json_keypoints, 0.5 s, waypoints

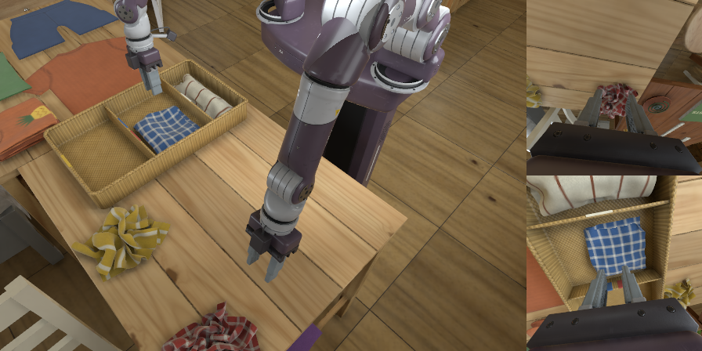R 399 -369 162, 8 12 -99, -1 99 12, 28. L 542 244 142, 34 4 -94, -1 100 4, 43. Base. Camera 743 462 831, -42 -44 -79, -72 69 -1
{"right": {"points": [389.7, -383.9, 280.8, 399.1, -393.3, 159.1, 398.6, -345.2, 165.0]}, "left": {"points": [500.4, 238.7, 254.4, 541.6, 275.4, 143.3, 542.0, 212.7, 140.5]}, "base": [0.0, 0.0, 0.000]}

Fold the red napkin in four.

{"right": {"points": [394.0, -308.3, 280.5, 404.3, -315.3, 158.7, 403.8, -267.3, 165.5]}, "left": {"points": [536.5, 240.5, 244.7, 577.0, 282.2, 133.3, 577.3, 207.5, 130.5]}, "base": [0.4, 0.0, 0.000]}
